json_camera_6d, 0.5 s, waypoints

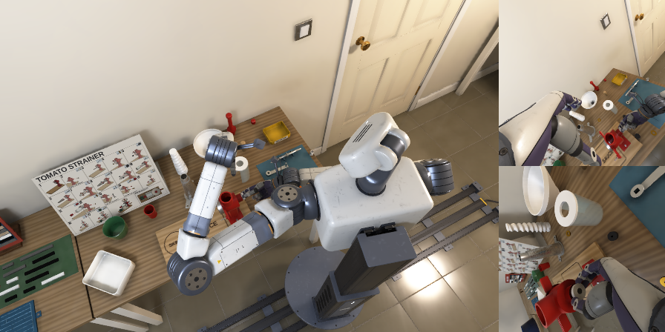R -21 128 1454, -89 43 -16, -15 6 99, 24, tips 15 26 124, 24 65 125, 6 66 125, -10 43 56, -22 42 51. L -60 -30 1071, 7 50 86, 17 84 -51, 96, tips 15 12 123, 21 -106 124, 4 -106 125, -13 -107 122, -28 -104 102. Base. Camera 2270, -7 -50 -86
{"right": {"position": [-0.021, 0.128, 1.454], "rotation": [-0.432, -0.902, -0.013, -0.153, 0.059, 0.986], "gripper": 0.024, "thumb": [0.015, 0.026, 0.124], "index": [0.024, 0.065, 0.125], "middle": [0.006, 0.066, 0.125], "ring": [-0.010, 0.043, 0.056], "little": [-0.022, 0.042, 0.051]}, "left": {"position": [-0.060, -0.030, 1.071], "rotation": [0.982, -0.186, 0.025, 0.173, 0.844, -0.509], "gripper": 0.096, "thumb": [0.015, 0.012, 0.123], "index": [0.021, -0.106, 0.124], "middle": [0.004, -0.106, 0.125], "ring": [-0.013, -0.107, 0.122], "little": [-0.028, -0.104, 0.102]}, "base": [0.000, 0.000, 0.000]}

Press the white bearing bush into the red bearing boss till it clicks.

{"right": {"position": [-0.021, 0.128, 1.454], "rotation": [-0.432, -0.902, -0.013, -0.152, 0.059, 0.987], "gripper": 0.034, "thumb": [0.015, 0.021, 0.124], "index": [0.024, 0.071, 0.125], "middle": [0.006, 0.071, 0.125], "ring": [-0.010, 0.042, 0.056], "little": [-0.021, 0.041, 0.052]}, "left": {"position": [-0.060, -0.030, 1.071], "rotation": [0.982, -0.187, 0.025, 0.173, 0.844, -0.508], "gripper": 0.096, "thumb": [0.015, 0.012, 0.123], "index": [0.021, -0.106, 0.124], "middle": [0.004, -0.106, 0.125], "ring": [-0.013, -0.107, 0.122], "little": [-0.028, -0.104, 0.102]}, "base": [0.000, -0.001, 0.000]}
